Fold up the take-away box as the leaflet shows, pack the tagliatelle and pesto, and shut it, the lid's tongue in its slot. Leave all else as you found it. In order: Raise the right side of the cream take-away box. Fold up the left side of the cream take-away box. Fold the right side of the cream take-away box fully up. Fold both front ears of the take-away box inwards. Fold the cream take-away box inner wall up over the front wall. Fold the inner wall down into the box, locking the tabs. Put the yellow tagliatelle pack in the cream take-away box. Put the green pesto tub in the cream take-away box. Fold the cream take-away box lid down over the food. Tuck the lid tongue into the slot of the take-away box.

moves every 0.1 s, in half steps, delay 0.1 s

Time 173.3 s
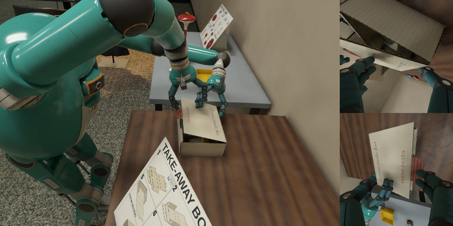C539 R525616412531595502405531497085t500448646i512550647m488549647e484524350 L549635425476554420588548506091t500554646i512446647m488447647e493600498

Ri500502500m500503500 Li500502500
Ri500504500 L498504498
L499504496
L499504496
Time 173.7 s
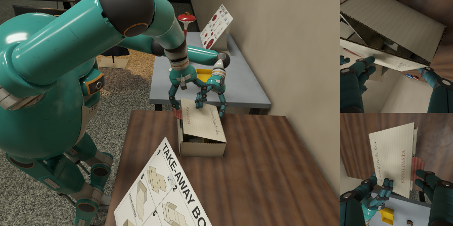C539 R525616412531595501405531497083t500449646i512549647m488549647e484524350 L549635425476554420588548506091t500554646i512446647m488447647e493601498

hold
hold
R500504502 L500502500500500498500
R497522504498504500500 L499504496501502496500
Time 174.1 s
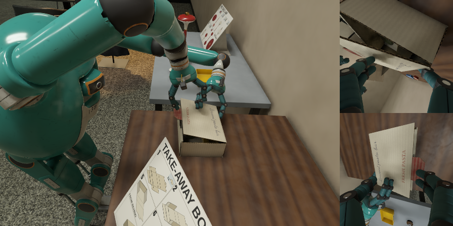C539 R525616412531595501405531497085t500448646i512550647m488550647e484524350 L548635425476554420588548506090t500554646i512446647m488447647e493601498

R495542505498506500500 L499504494501506492500
R494550503500504500500 L497504495503504490500
R492552499 L496504499503502490500
R492550499 L496504501501502492500
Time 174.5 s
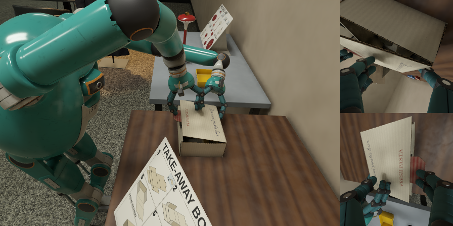C539 R524625413531595500405531499085t500448646i512550647m488550647e486527353 L548636424477557421590543504090t500554645i512447647m488447647e493601498

R494546501 L500504500501500492500
R496538499e508514517 L500504500501500494500i500499500
R498532500 L498502500501500496500
R498526500
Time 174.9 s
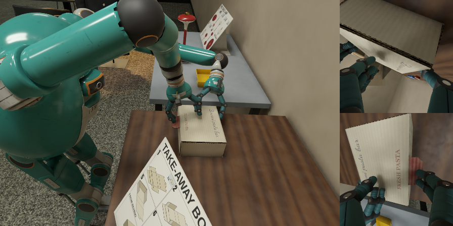C539 R522634413531595500405531499085t500448646i512549647m488550647e488531356 L548637424479559422592538504090t500555645i512447647m488447647e492602500

R500524498i500502500
R504518499
R506514499
R508508501 L498500500
